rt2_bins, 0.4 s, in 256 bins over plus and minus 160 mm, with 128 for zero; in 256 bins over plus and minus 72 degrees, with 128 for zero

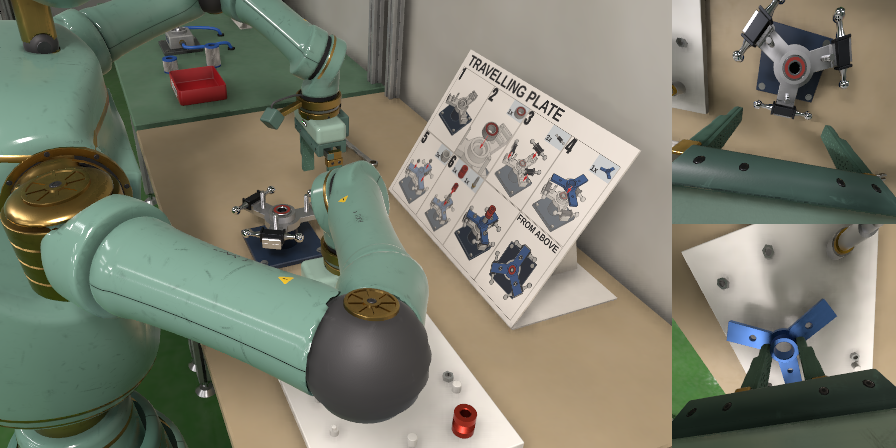R 370 -236 50, 0 0 -100, 100 -8 0, 35. L 456 69 104, 0 0 -100, 3 100 0, 110. Base. Camera 107 -796 640, 33 76 -56, 92 -40 0

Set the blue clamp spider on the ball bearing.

0 128 138 164 128 128 125 189 145 152 148 128 128 146 25 128 128 128
